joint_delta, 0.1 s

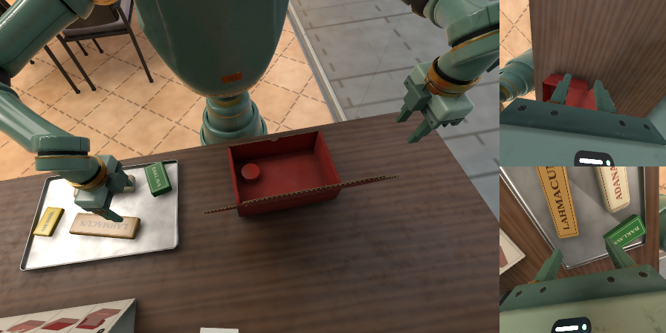R joints 52 66 -58 110 106 -105 2, 415 -357 914, -1 1 -100, -94 34 1, 81. L joints 77 42 -58 88 131 -142 -3, 521 285 1041, -4 1 -100, 99 -14 -4, 43. Torso joints 357. Base. Camera 750 -112 1482, -49 11 -86, 31 95 -5

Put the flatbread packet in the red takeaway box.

R473533513473483542443497 B500500500
